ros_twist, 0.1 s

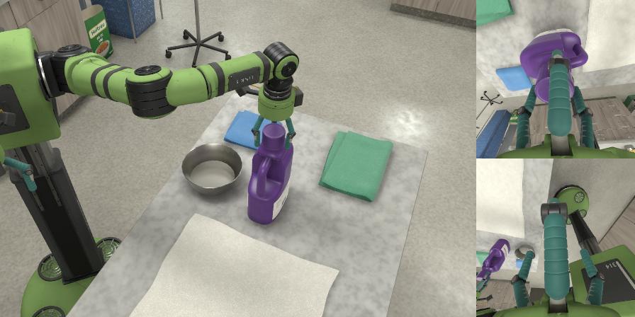R 412 38 1308, 0 0 -100, 0 -100 0, 102. L 305 628 1165, 0 0 -100, 90 -44 0, 73. Camera 1043 260 1965, -64 24 -73, 34 94 1

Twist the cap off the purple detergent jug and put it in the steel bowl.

right_twist: {linear: {x: 0.000, y: 0.000, z: 0.000}, angular: {x: 0.00, y: 0.00, z: 0.00}}
right_gripper: {position: 0.102}
left_twist: {linear: {x: 0.000, y: 0.000, z: 0.000}, angular: {x: 0.00, y: 0.00, z: 0.00}}
left_gripper: {position: 0.033}
